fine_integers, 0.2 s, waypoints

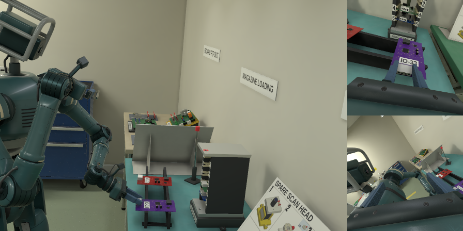R 316 -96 588, -24 96 -12, 89 17 -42, 110. L 456 192 88, 84 29 -47, 33 -95 1, 35. Base. Camera 906 -1201 798, -23 95 -23, 97 25 8
31636,-9570,58773,-13437,-11067,-6664,11000,45628,19224,8753,-25229,-4290,-15191,3512,0,0,0

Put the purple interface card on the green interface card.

31635,-9569,58774,-13436,-11067,-6664,11000,45625,19227,9252,-25258,-4274,-15155,2211,14,5,0
